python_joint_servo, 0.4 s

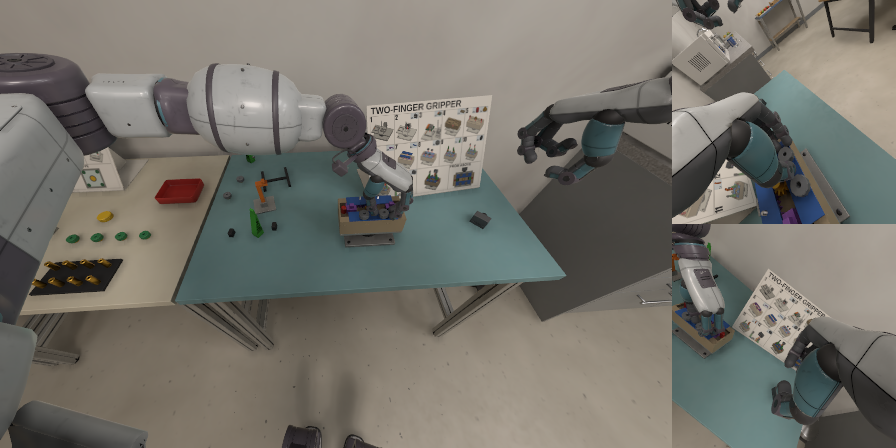R joints 124 77 -84 125 84 -67 25, 614 -297 300, 0 0 -100, 90 43 0, 13, tips 24 34 133, 26 82 135, 9 54 93. L joints 117 39 -99 112 97 -46 -15, 617 -36 131, 0 0 -100, -12 99 0, 26, tips 22 -34 153, 34 -81 154, 9 -81 155. Torso joints 458. Base. Head 11 51. Camera 202 14 561, 62 12 -77, 18 -98 0
right.servo_j([2.156, 1.344, -1.463, 2.182, 1.471, -1.162, 0.442])
right.gripper.move(0.013)
right.move_thumb(0.024, 0.034, 0.133)
right.move_index(0.026, 0.082, 0.135)
right.move_middle(0.009, 0.054, 0.093)
left.servo_j([2.040, 0.686, -1.732, 1.951, 1.694, -0.798, -0.255])
left.gripper.move(0.026)
left.move_thumb(0.022, -0.034, 0.153)
left.move_index(0.034, -0.081, 0.154)
left.move_middle(0.009, -0.081, 0.155)
torso.move(0.458)
base.move(0.000, 0.000, 0.000)
head.move(0.185, 0.885)

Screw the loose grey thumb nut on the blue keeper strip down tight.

right.servo_j([2.157, 1.343, -1.462, 2.182, 1.471, -1.163, 0.443])
right.gripper.move(0.014)
right.move_index(0.025, 0.082, 0.135)
left.servo_j([1.959, 0.715, -1.646, 2.111, 1.115, -0.927, 0.607])
left.move_thumb(0.022, -0.035, 0.152)
